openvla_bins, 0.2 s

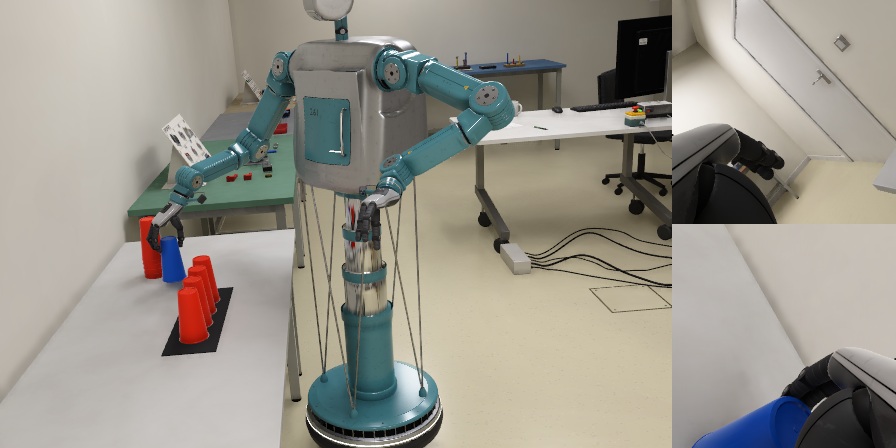R -525 69 2186, 8 95 30, -84 22 -49, 52, tips 16 11 124, 21 77 125, 4 77 125. L 77 39 1612, -12 98 -18, 36 21 91, 96, tips 15 12 123, 21 -106 124, 4 -106 125. Base. Camera 826, -7 -95 -30

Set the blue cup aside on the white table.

127 140 131 128 128 128 98 128 128 128 128 128 128 128 128 128 128 128 128 128 128 128 255 128 128 128 128 128 128 128 128 128 128 128 128
